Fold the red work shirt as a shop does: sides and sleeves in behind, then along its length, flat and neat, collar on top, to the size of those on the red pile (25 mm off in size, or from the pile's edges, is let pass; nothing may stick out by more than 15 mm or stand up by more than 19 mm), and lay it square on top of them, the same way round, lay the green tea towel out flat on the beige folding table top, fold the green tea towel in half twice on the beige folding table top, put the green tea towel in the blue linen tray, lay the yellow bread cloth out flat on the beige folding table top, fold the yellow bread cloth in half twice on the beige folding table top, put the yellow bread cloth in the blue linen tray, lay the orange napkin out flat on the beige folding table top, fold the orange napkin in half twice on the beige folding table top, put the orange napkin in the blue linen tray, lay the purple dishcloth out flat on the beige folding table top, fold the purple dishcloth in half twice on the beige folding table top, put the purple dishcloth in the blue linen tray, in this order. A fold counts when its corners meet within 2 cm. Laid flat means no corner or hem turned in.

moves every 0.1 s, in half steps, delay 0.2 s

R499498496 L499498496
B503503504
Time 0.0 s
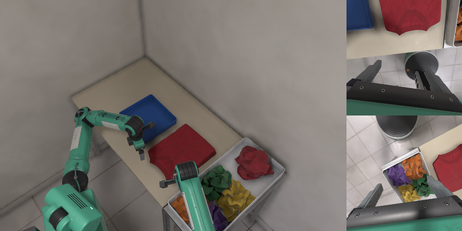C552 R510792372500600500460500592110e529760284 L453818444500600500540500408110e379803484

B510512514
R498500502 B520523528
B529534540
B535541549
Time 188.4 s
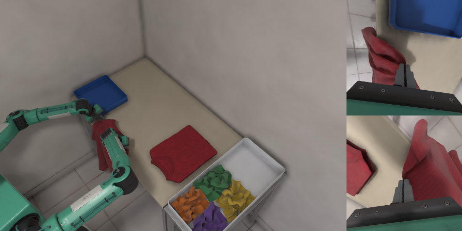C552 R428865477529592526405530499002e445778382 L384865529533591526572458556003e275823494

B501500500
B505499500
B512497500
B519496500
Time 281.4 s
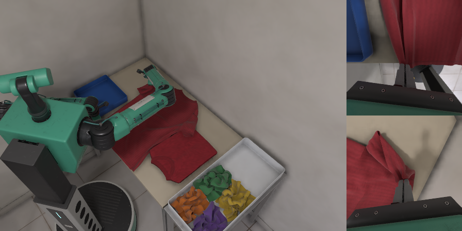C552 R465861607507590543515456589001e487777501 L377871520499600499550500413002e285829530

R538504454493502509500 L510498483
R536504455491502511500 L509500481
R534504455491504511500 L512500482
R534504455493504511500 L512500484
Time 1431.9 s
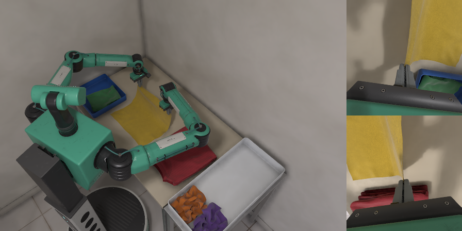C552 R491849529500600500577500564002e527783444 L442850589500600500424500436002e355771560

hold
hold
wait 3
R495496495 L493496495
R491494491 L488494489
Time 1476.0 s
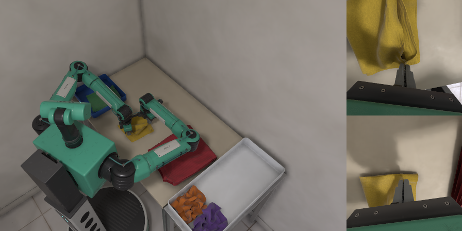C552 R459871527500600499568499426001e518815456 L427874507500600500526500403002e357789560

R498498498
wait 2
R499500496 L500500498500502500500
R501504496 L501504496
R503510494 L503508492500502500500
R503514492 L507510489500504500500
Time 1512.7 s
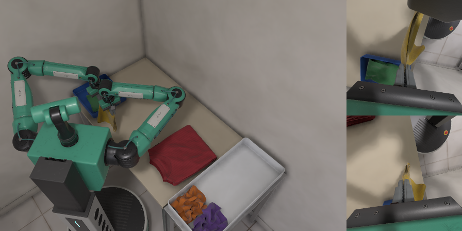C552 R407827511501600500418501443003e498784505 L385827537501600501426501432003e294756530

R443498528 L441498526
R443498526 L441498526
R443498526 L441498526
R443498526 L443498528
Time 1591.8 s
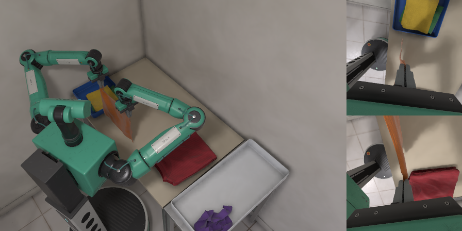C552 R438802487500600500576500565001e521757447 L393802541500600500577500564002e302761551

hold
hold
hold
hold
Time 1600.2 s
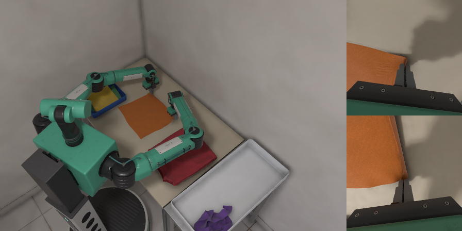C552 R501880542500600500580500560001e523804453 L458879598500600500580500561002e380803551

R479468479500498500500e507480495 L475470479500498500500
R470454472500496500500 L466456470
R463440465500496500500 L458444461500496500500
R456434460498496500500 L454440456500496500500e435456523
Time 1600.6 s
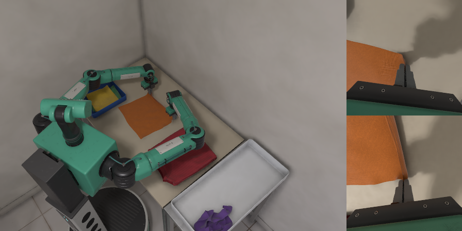C552 R498874539500600500579500561001e525800451 L454873595500600500579500561002e371798555

R456432456498496500500 L449436454500496500500
R456430456500496500500 L449434454498496500500
R454430456500496500500 L451434454498496500500
R454430458 L451434454
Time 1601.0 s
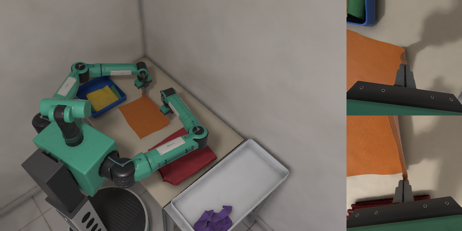C552 R489860530500600500577500564001e528793446 L444861586500600501577499563002e355789560

R454432458 L452434456
R456432458 L452434456
R456432458 L452434456
R456430458 L452434456
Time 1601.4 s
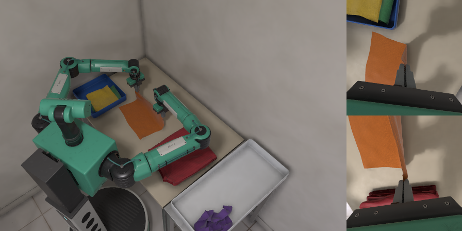C552 R479846522500600501577499564001e530786443 L434848577500600501577499564002e342781561

R456430458 L454434456
R456434458 L454434456e457464494
R454434456 L451434454
R451434454e492460503 L449436454
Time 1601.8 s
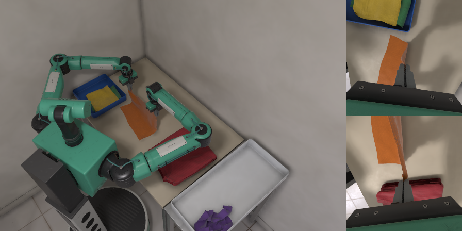C552 R471834514500600501577499564001e530781442 L426836569500600500577499564002e334776561

R449436454 L447438453
R449438454 L447440453
R447438453 L447442453
R447440453 L447442453
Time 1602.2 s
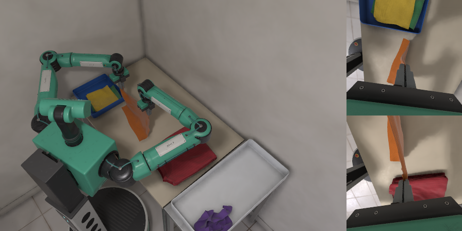C552 R461820505500600500577500564001e529773442 L415824560500600500577499564002e323770559

R447444453 L447446451
R445446451 L447448449
R443450449e480458513 L443452449e453482482
R443456449 L443460449
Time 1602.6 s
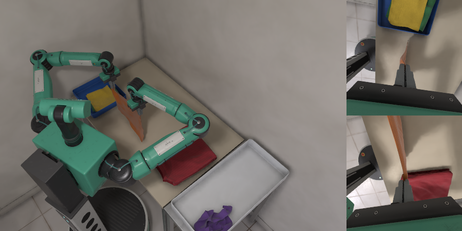C552 R448807494500600500577499564001e525763444 L403811549500600500577499564002e310765555

R445468451 L445470451
R452478456 L449480454
R467488466 L465486466
R481492478 L479492479
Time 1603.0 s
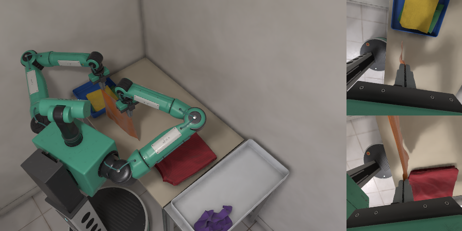C552 R438800486500600500577499564001e522757446 L393805540501600500577499564002e302763552

R492496489 L490496489
L497496496500498500500
hold
hold
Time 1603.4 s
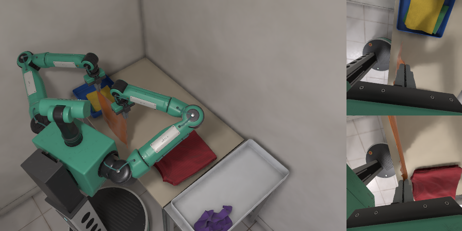C552 R434799482500600500577500564001e520754448 L388804537500600500577500564002e298764551

hold
hold
R501500496 L501500496
L503500495
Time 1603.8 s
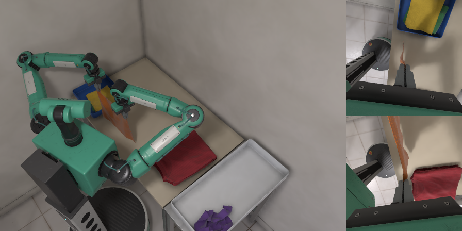C552 R434799483500600500577500564001e520754448 L388804537500600500576500565002e298764551

hold
R501498496
hold
hold
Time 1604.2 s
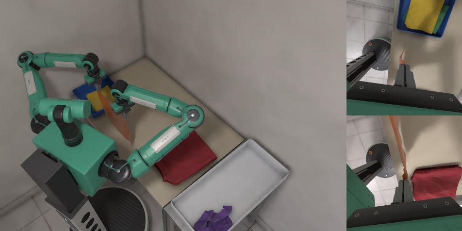C552 R434799482500600500577500564001e520754448 L389804537500600500576500565002e298763551

hold
hold
hold
hold
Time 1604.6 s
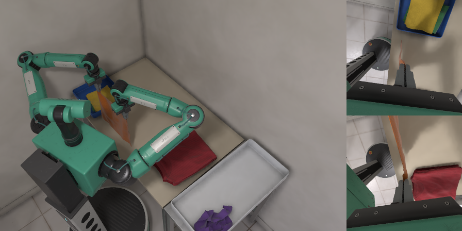C552 R434799482500600500577500564001e520754448 L389804537500600500576500565002e298764551

hold
hold
R502506498 L502504500
R506514501 L504512501
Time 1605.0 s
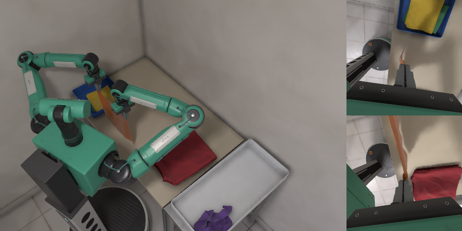C552 R434799482500600500577500564001e520754448 L389804537500600500576500565002e298764551

R513526506 L511524507e511504505
R518538512 L518536512
R524548517 L524544517
R531552522e519536491 L529550522
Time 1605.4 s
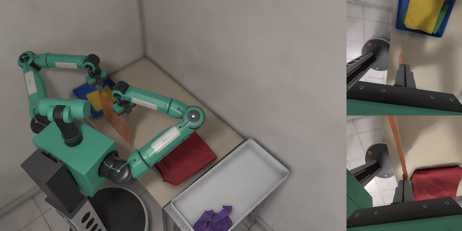C552 R436803484500600500577500564001e521756448 L390808538500600500576500565002e299764551

R536552525 L534550526
R538552527 L534548526
R538552527 L534548526
R538552529 L534548528
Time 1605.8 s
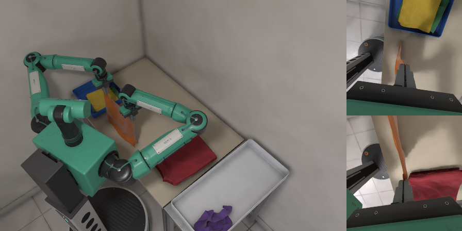C552 R443814489500600500577500564001e524764447 L397819543500600499576500565002e304768554

R536552529 L536548527e536514513
R536552529 L536548527
R536550529 L536548527
R538550529 L534548528
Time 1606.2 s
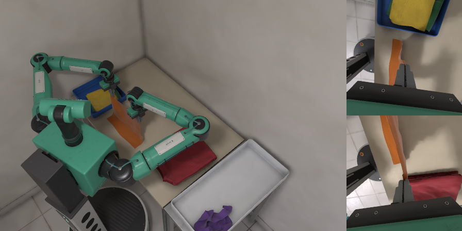C552 R450826496500600500577500564001e527772445 L404829549500600500576500565002e310772557

R538548529 L534546526
R538548529 L532546528
R538548529e505524495 L534544528
R541548531 L534544530
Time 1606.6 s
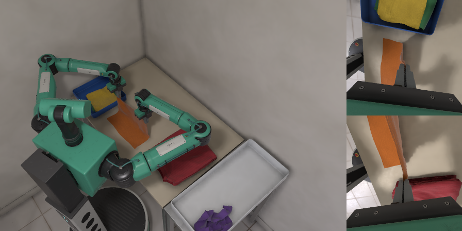C552 R458837502500600500577500564001e530779443 L412840556500600500576500565002e318776559

R541548531 L536544529
R541548531 L536546529
R539548531 L536544529
R541548531 L536544529
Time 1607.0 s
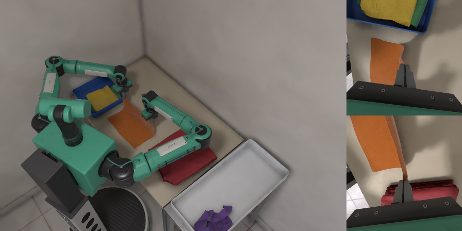C552 R468848510500600500577500564001e531786442 L420851563500600499576500565002e328782561

R539550531 L536542529
R541548531 L536542529
R539546531 L536542529e548520499
R539546533e493520511 L536542529
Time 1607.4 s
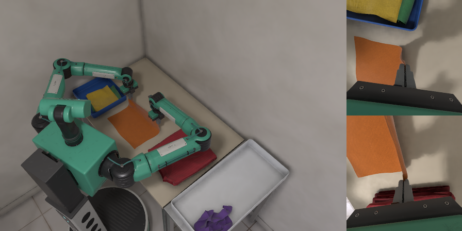C552 R475858516500600500577500564001e531790442 L427859569500600499576500565002e334786562

R537546533500498500500 L536540529
R537542533 L536538529502498500500
R539544533 L538540529
R541544533502498498500 L539538531502498500500
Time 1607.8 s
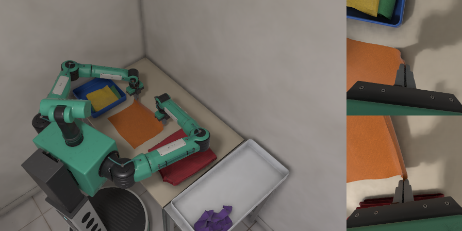C552 R484868524500600499576501565001e529795444 L435868575500600500576500565002e344790562

R536538529502496498500 L534532528
R530532524 L527526523500496500500
R520522515500498500500 L518516516
R513512506500498500500 L511510509
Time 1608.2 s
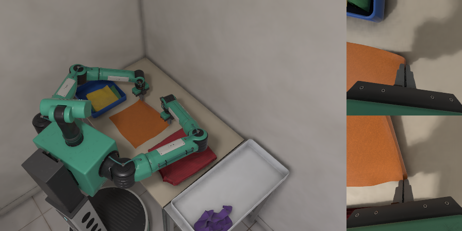C552 R492877531500600500575500566001e527800447 L443876582500600500575500566002e354796560

R504504501
R500500500 L500500500502498500500
hold
hold
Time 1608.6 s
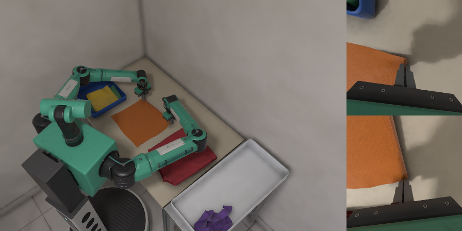C552 R494880533500600500574500567001e526802448 L445879584500600500574500567002e358798559

hold
hold
hold
R498496500 L496498501
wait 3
R500498498500500500515 L498498498500500500514
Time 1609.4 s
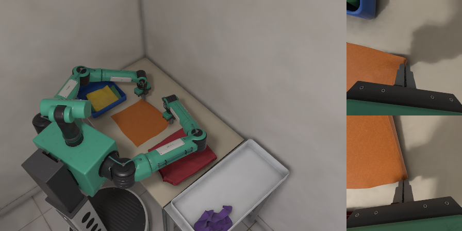C552 R494880533500600500574500567001e526802448 L445879584500600500574500567002e358798559

hold
hold
L500498498
hold
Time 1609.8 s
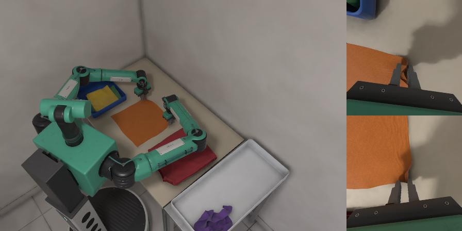C552 R494880533500600500574500567016e526802448 L445879584500600500574500567016e358798559

hold
hold
R498498498
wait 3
R500498498 L500498500
R502498500 L503496504
R507496505 L505496507
R509494507500500500506 L510494511500500500503
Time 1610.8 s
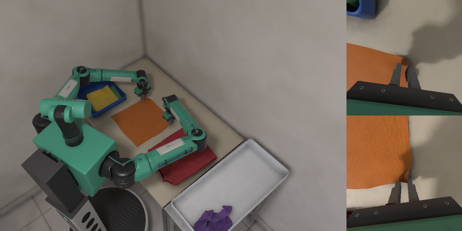C552 R494880533500600500574500567016e526802448 L445879584500600500574500567016e359798559

R511490509 L510490513
R511484509 L510486515500500500504
R509478509 L508480515
R507476507502500500504 L508478513500500500504
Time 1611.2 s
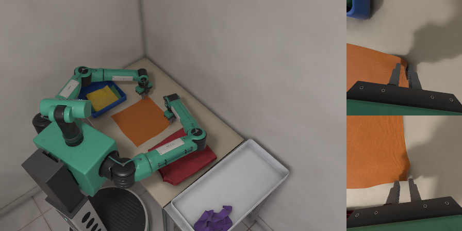C552 R496878535500600499574501567022e526801449 L447877587500600500574500567023e361798558

R505474505 L504476512
R503472504500500500503 L501476510
R501474504 L501476508
R498478502 L499480504500500500503
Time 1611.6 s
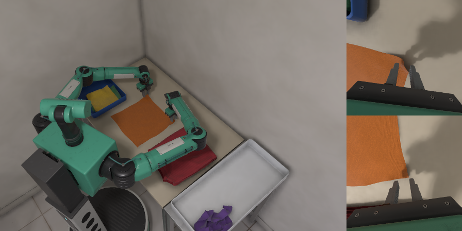C552 R498874536500600500574500567029e526800449 L449873590500600500574501567027e364797558

R500484500 L498484502
R500490500 L498490502
R500494500 L500494500
hold
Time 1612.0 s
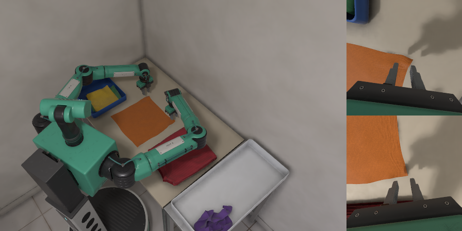C552 R498870537500600500574500567029e526797450 L449870591500600499574501567030e364795558

hold
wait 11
R496506501500506500503 L502504498502500500503
R494514503500512500508 L508512497502500500508
R491524505500520500500 L513524494
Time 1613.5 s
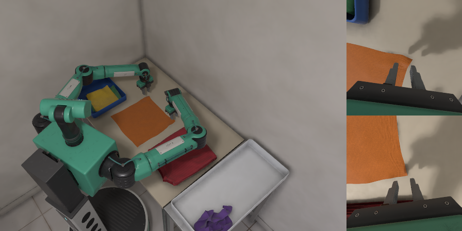C552 R498870537500600500574500567029e526797450 L449869591500600499574501567030e364795558

R491530505500524500503 L515530492
R491526505500522500500 L511528492
R492518503502516498500 L507518493
R494508501502510498500 L503508494
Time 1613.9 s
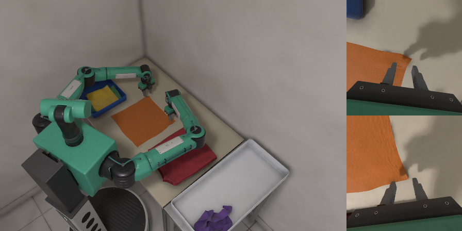C552 R497875539500600500582501557040e524800451 L452874591499600500574500567038e367797557

R496502499500504500500 L499502496500500498505
hold
L498498500500500500497
hold
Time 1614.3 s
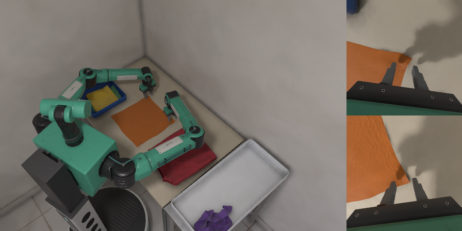C552 R496877539500600500587500550040e524801452 L453877590500600500574500567043e368799556

hold
hold
R500506498 L498506498498500500500
R500516498500500502500 L498516498498500502500
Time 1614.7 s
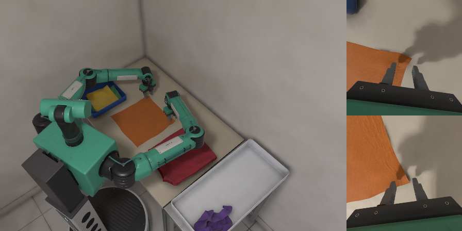C552 R496877539500600500587500550040e524802452 L453877590500600500574500567040e369799556

R500520498498500502500 L497520496498500502500
R500518498498500502500 L499518496498500502500
R498510498 L500510498
hold
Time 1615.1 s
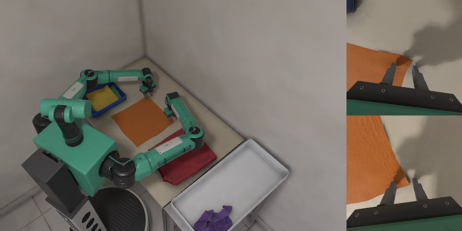C552 R496881539499600499587502550040e523803452 L453880590499600499574502567040e370801555

hold
hold
R500500498 L498500498
R500506498 L498506498
R498512498 L498512498
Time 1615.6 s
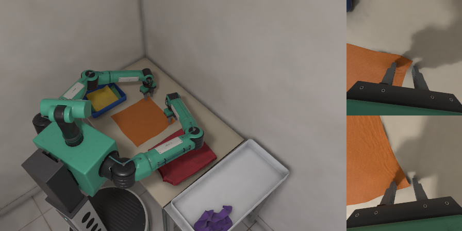C552 R496882539498600499587502550040e523804453 L453882590498600498574503567040e371802555

R498514498 L498514498
R498514498 L498512498
L497514496
L498516498
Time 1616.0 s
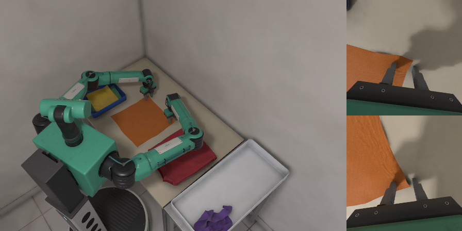C552 R496883539498600499587502550040e523805453 L453883590498600498574502567040e372803554

R498516498
hold
R498514498 L498514498
hold
hold
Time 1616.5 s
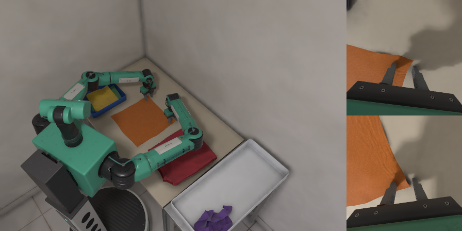C552 R496883539498600499587502550040e522805453 L453883590498600498574502567039e372803554

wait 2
R498512498500498500495 L495512497500500500496
R495512497 L495512495498502500500
R494512497498500500496 L493512495498502500495
R493510495 L493512493
R493510495500500500495 L491512493498500500495
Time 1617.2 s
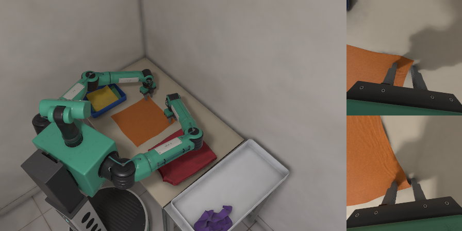C552 R496883539498600499586503550031e523805453 L453883590498600498574503567031e372803554

R491510493 L491510493
R491512493498498500496 L493512493498500502495
R491510493 L491512493
R493510495498500500496 L493512493498500502495
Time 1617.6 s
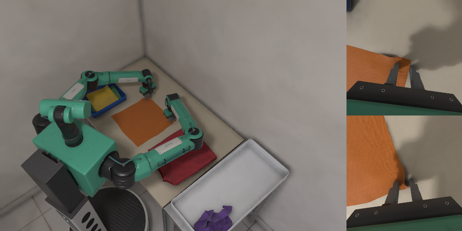C552 R495883539497600499586503550022e523805453 L452883589498600497575503567022e371803555

R493512495498500502500 L491510491
R493512495498500502496 L493512493498500500496
R491512493 L491512493498500502500
R493510493498500502496 L493512493496500503497
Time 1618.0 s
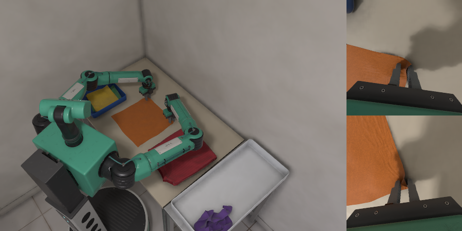C552 R494883538496600498586505550014e523805453 L451883588497600497574504567013e370803555

R493510493 L493512493496500503500
R495512495497500505497 L493512493497500505497
R493512493495500505500 L491512491495500507500
R493512493495500505500
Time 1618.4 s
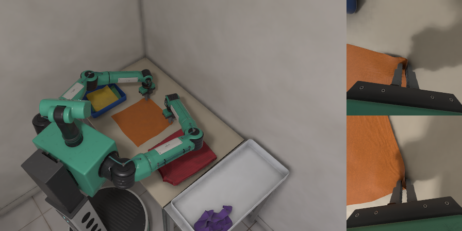C552 R493883538495600497586506550007e523806453 L451883588496600495574506567007e370803555

L491512493497500505500
L491512491496500503495
R493510493
L493510495
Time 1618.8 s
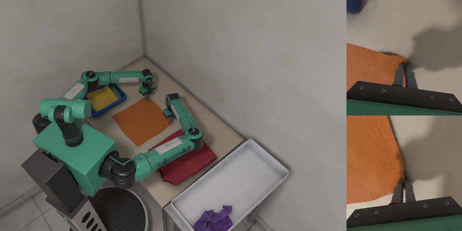C552 R493883538493600496586509550006e522806453 L450883588493600494574509567002e371803555

hold
L493510495498500502500
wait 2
R493508493 L493508495
R493504493 L493506495
R493502493 L493502495
R493502493498500502495
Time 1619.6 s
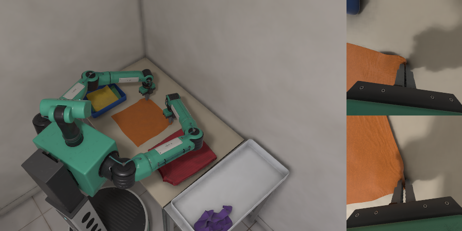C552 R493883538493600495586509550006e522806453 L450883587493600493574510566002e371803554

R495500495 L495500497
hold
hold
hold
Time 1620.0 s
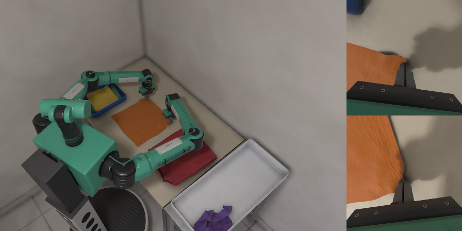C552 R492883537492600495586510550001e523806453 L450883587492599493574511566002e371803555

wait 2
R498496498502498498500 L498496498502500498500
R498492498503496494500 L498492498505500495500
R495482497507494489500 L495482497511502490500
R493472495508494487500 L493472495512504486500
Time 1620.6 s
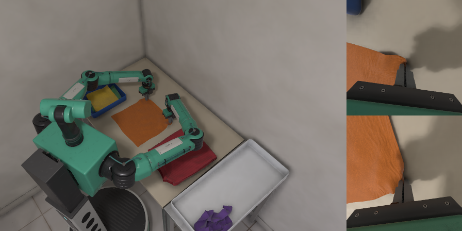C552 R492882537493600496585508551001e523805452 L450882587494600494574508567002e370802555

R493464493507494491500 L491462493
R491456493503492495500 L491454493
R491454491500492500500 L491454491500502500500
R486452490498492500500 L489452491
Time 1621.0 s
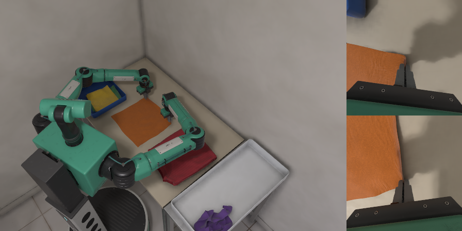C552 R491875536500600500583500555001e525801451 L448875586500600500576500565002e362798558

R484452488500492500500 L484454486
R480454485500492500500 L482454484
R479456483500494500500 L479454483
R477458481500494500500 L477458481
